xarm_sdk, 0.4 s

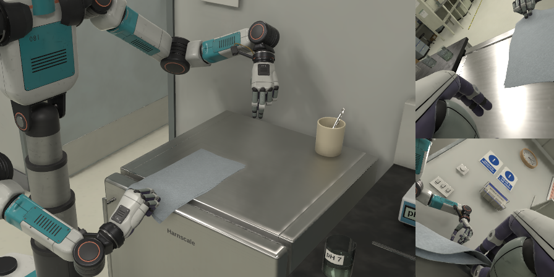R 452 -24 9, 5 95 -32, 2 32 95, 3, tips 15 37 123, 24 57 122, 6 53 123, -9 31 79, -18 32 71. L 480 400 118, 0 -1 -100, -58 81 0, 40, tips 15 -20 123, 23 -75 123, 6 -75 123, -8 -31 79, -18 -32 71. Camera 1245 -867 758, -53 72 -45, 80 60 1
right.set_servo_cartesian([451.8, -24.2, 8.6, 108.5, 0.0, 177.0])
right.set_gripper_position(29)
right.move_thumb(14.8, 36.5, 122.5)
right.move_index(23.8, 56.7, 121.7)
right.move_middle(6.5, 52.6, 123.2)
right.move_ring(-8.7, 31.4, 78.6)
right.move_little(-18.5, 32.1, 70.6)
left.set_servo_cartesian([480.4, 400.3, 117.6, -179.7, -0.2, -144.4])
left.set_gripper_position(369)
left.move_thumb(15.2, -19.6, 122.5)
left.move_index(23.5, -74.6, 123.2)
left.move_middle(6.1, -75.3, 122.8)
left.move_ring(-8.4, -31.2, 78.7)
left.move_little(-18.4, -31.8, 70.8)

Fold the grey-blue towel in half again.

right.set_servo_cartesian([451.8, -24.1, 5.1, 108.6, 0.1, 177.1])
right.set_gripper_position(0)
right.move_thumb(15.0, 40.7, 121.6)
right.move_index(24.0, 49.6, 119.1)
right.move_middle(6.0, 47.9, 122.7)
right.move_ring(-9.5, 31.5, 77.9)
right.move_little(-18.2, 32.3, 71.0)
left.set_servo_cartesian([480.6, 400.0, 117.7, -179.7, -0.2, -144.4])
left.set_gripper_position(366)
left.move_thumb(15.6, -19.6, 122.2)
left.move_index(23.4, -74.0, 123.2)
left.move_middle(6.2, -75.2, 123.3)
left.move_ring(-8.5, -30.8, 78.1)
left.move_little(-17.5, -32.2, 70.6)
